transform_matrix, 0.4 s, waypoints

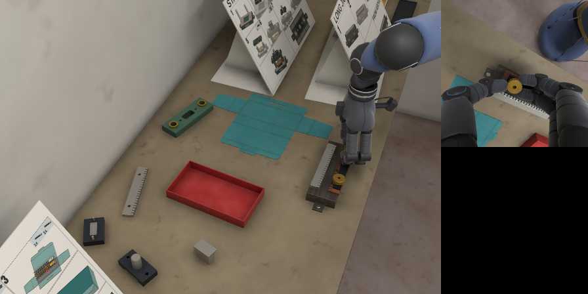R 528 -230 46, 0 1 -100, -71 71 1, 17, tips 0 -23 159, 15 17 160, -15 16 160. Base. Camera 86 670 987, 50 -52 -69, -73 -69 -1
matrix: -0.708 -0.706 0.002 0.528 -0.706 0.708 0.010 -0.230 -0.008 0.006 -1.000 0.046; gripper: 0.017; thumb: 0.000 -0.023 0.159; index: 0.015 0.017 0.160; middle: -0.015 0.016 0.160
base: 0.000 0.000 0.000

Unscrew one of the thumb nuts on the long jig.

matrix: -0.397 -0.918 0.000 0.527 -0.918 0.397 0.011 -0.231 -0.010 0.004 -1.000 0.047; gripper: 0.002; thumb: 0.000 -0.018 0.157; index: 0.015 0.013 0.158; middle: -0.015 0.012 0.159
